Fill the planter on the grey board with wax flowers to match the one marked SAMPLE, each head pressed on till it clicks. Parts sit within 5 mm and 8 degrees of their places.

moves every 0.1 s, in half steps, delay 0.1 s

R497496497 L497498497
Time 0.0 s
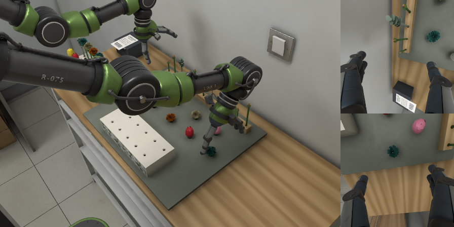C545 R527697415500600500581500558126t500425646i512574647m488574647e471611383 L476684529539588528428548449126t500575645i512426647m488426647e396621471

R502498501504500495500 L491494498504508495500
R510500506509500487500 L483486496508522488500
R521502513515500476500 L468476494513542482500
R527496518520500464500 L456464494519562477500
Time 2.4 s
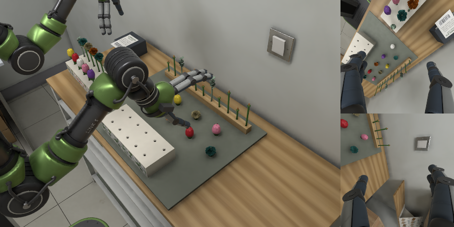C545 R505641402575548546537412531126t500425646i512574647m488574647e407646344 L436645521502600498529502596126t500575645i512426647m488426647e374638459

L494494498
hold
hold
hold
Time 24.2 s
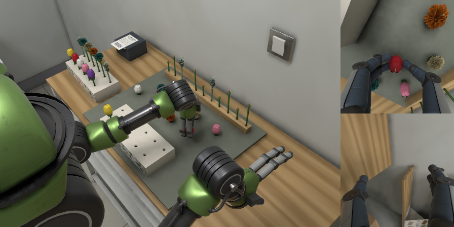C545 R549671360573547550534412533126t500425646i512574647m488574647e455677297 L502713445500600500528500596022t500519645i512479646m488479646e419670397

L568406573
L578410583
L584414589
L586422590
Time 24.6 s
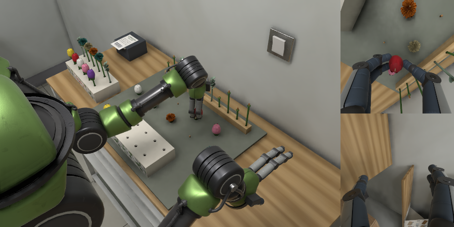C545 R549671360573547550534412533126t500425646i512574647m488574647e455677297 L514699456500600500528500596022t500519645i512479646m488479646e434662406

L587428591
L577448582
L558474564
L536496540
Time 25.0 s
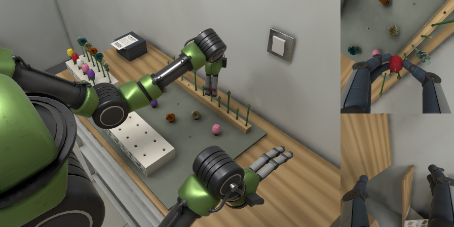C545 R549671360573547550534412533126t500425646i512574647m488574647e455677297 L527688470499600500528501596022t500519645i512479646m488479646e448648416

L516504521
hold
hold
hold
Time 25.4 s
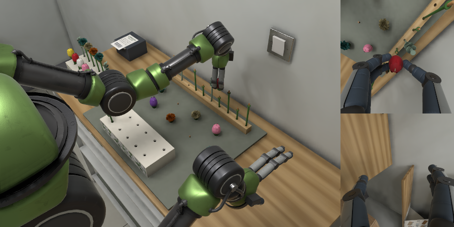C545 R549671360573547550534412533126t500425646i512574647m488574647e455677297 L531689474500600500528500596022t500519645i512479646m488479646e450645417

hold
hold
hold
L499512499
L497524497
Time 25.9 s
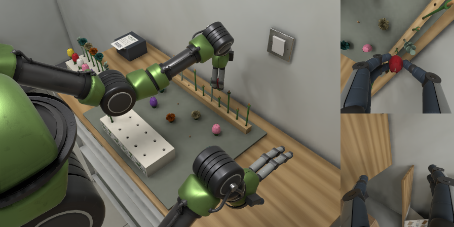C545 R549671360573547550534412533126t500425646i512574647m488574647e455677297 L531689474500600500528500596022t500519645i512479646m488479646e450645417

L497536497
L497538500
L497536500
L497534500
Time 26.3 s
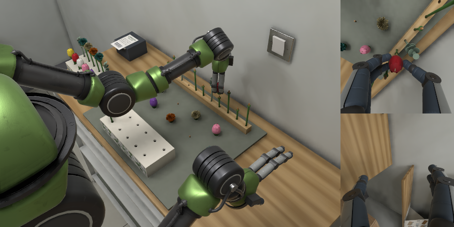C545 R549671360573547550534412533126t500425646i512574647m488574647e455677297 L531695474500600500528500596022t500519645i512479646m488479646e450646417

L499532499
L499530499
L499520499
hold
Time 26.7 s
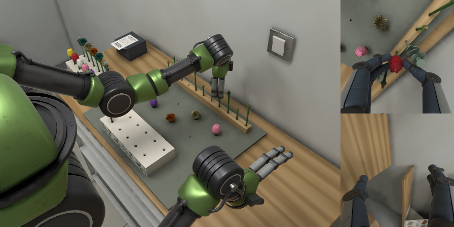C545 R549671360573547550534412533126t500425646i512574647m488574647e455677297 L531700474500600500528500596022t500519644i512479646m488479646e450646417

hold
hold
hold
L497486500
L496466499
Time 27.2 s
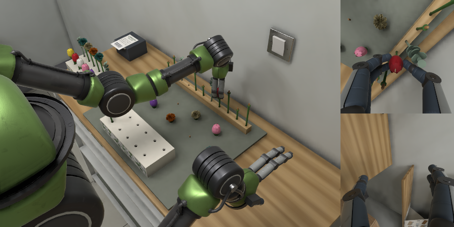C545 R549671360573547550534412533126t500425646i512574647m488574647e455677297 L531700474500600500528500596022t500519644i512480646m488479646e450646417

L494438500
L487416496
L460408487
L427412475
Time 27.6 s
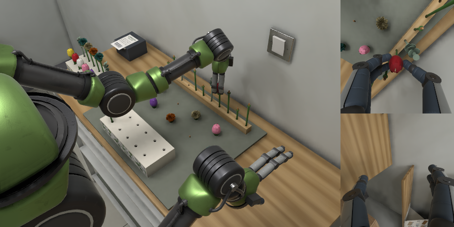C545 R549671360573547550534412533126t500425646i512574647m488574647e455677297 L530691474500600500528500596022t500519644i512480646m488479646e449647417

L395434466
L373456459
L363478455
L359490454t500487496i500513496
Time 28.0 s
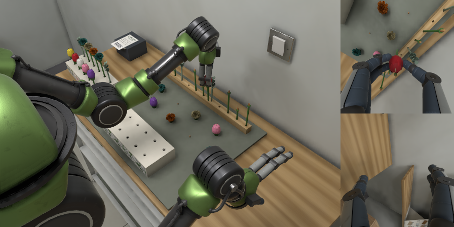C545 R549671360573547550534412533126t500425646i512574647m488574647e455677297 L515680469501600501528499596022t500519644i512480646m488479646e437658412

L359496454
L359500454
L359500454
L357500452
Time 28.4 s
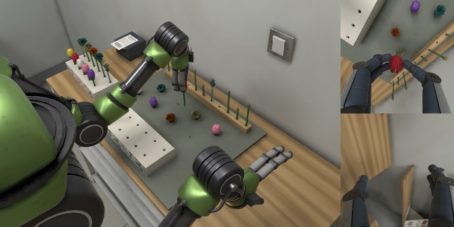C545 R549671360573547550534412533126t500425646i512574647m488574647e455677297 L493680462501600500528499596022t500519645i512480646m488479646e421668405

L357500452
L357502452
L359502454
L359500454
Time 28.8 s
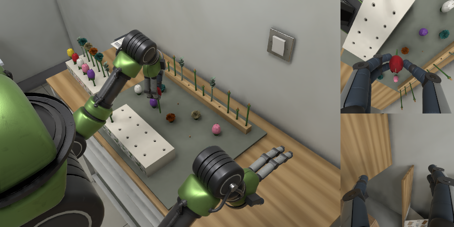C545 R549671360573547550534412533126t500425646i512574647m488574647e455677297 L470680454501600500528499596022t500519645i512480646m488480646e405675396

L362500454
L369500455
L392500463
L419500472
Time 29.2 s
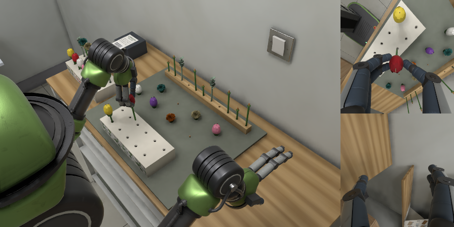C545 R549671360573547550534412533126t500425646i512574647m488574647e455677297 L448680448501600500528500596022t500519645i512480646m488480646e389677385

L450500483
hold
hold
hold
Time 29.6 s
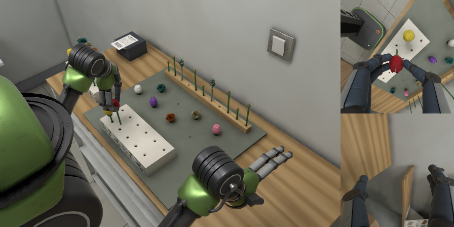C545 R549671360573547550534412533126t500425646i512574647m488574647e455677297 L440680445500600500528500596022t500519645i512480646m488480646e385677381

hold
hold
L490508499
L486516500
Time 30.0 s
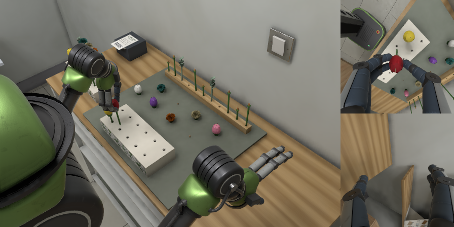C545 R549671360573547550534412533126t500425646i512574647m488574647e455677297 L440680445500600500528500596022t500519645i512480646m488480646e385677381

L486526500
L489530500
L494536500
L496542499
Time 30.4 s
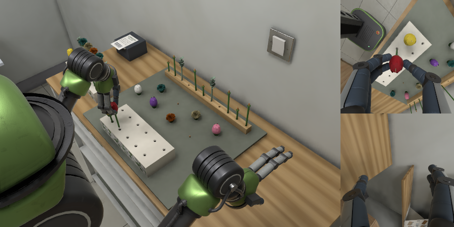C545 R549671360573547550534412533126t500425646i512574647m488574647e455677297 L438685445500600500528500596022t500519645i512480646m488480646e381676378

L499554499
L499562499t500490497i500509497m500509497
L499552499t500497499i500503499m500503499
L499532499t500501500i500499500m500499500
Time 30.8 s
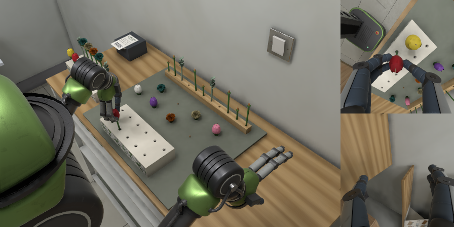C545 R549671360573547550534412533126t500425646i512574647m488574647e455677297 L438694445500600500528500596023t500520645i512480646m488479646e378676374

Lt500502500i500498500m500498500
Lt500503500i500497500m500497500
Lt500504500i500496500m500496500
L499500499t500509500i500492500m500492500
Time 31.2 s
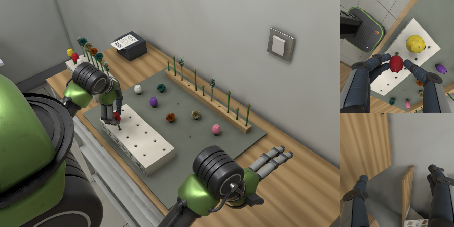C545 R549671360573547550534412533126t500425646i512574647m488574647e455677297 L438696445500600500528500596029t500523645i512477646m488476646e377675373

Li500494500m500494500
hold
Li500498500
L499490499
L499472499
